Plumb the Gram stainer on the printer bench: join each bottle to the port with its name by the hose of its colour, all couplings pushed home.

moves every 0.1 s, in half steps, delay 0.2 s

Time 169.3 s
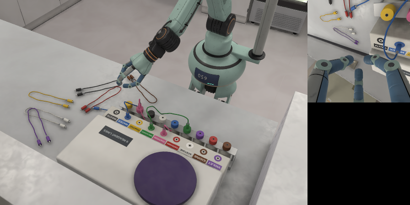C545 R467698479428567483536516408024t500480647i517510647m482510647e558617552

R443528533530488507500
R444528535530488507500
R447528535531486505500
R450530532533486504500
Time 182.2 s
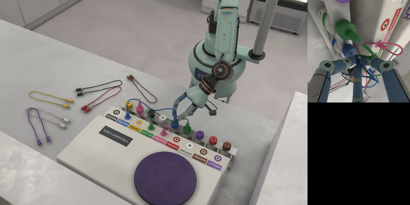C545 R524722453433570474435428475011t500485646i512504647m488504646e575623536

hold
hold
hold
hold
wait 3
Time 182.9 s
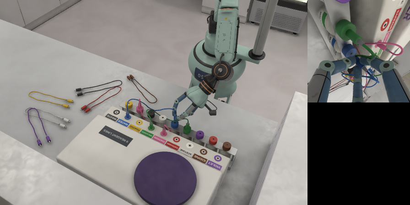C545 R524722453433570474435428474011t500485646i512504647m488504646e575623536

R500494500
R501486501
R501478501
R501474501
R501470501
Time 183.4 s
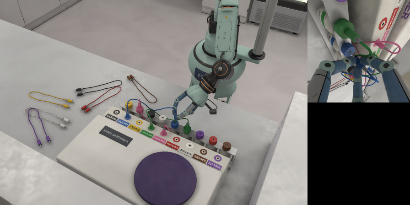C545 R524720454433570474435428474011t500485646i512504647m488504646e575622537

R501470504
R503470506
R506474506
R511488508
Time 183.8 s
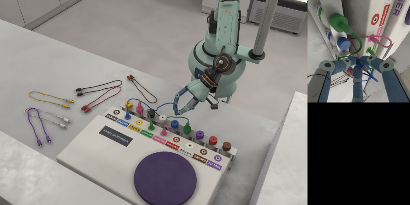C545 R525714454434570473435428475011t500485646i512504647m488504646e576619540

R514504514
R510518510
R503526506
R500530503
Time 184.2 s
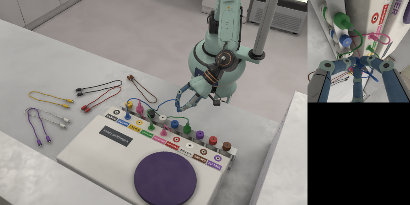C545 R527712456433570473435428475011t500485646i512504647m488504646e577617543

R500530503
R497530500
R496528496
R490522490
